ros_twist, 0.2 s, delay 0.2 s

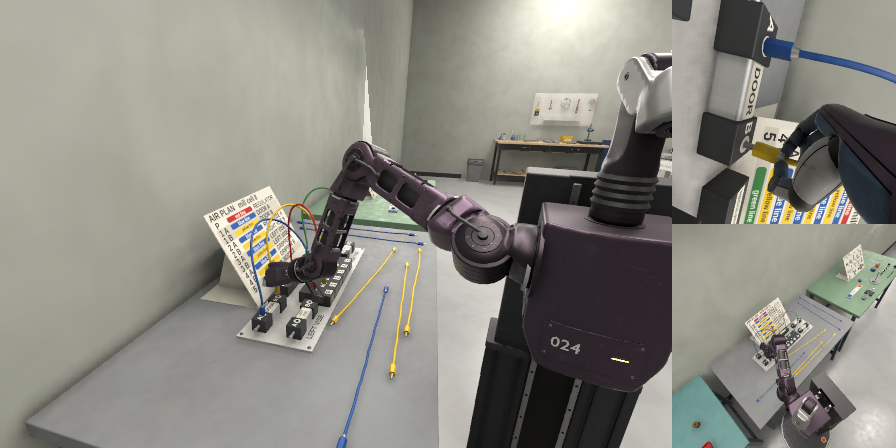R -28 -681 81, -60 -57 -56, 69 -72 0, 0, tips 15 31 90, 16 45 92, 5 38 52, -8 37 47, -19 35 43. Base. Camera 640 -129 541, -83 -45 -31, -48 87 2

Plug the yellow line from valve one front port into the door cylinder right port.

twist: {linear: {x: 0.000, y: 0.000, z: -0.004}, angular: {x: 0.00, y: 0.00, z: 0.00}}
gripper: {position: 0.000}
thumb: {thumb_x: 0.000, thumb_y: 0.000, thumb_z: 0.000}
index: {index_x: 0.000, index_y: 0.000, index_z: 0.000}
middle: {middle_x: 0.000, middle_y: 0.000, middle_z: 0.000}
ring: {ring_x: 0.000, ring_y: 0.000, ring_z: 0.000}
little: {little_x: 0.000, little_y: 0.000, little_z: 0.000}
cmd_vel: {linear: {x: 0.000, y: 0.000}, angular: {z: 0.00}}
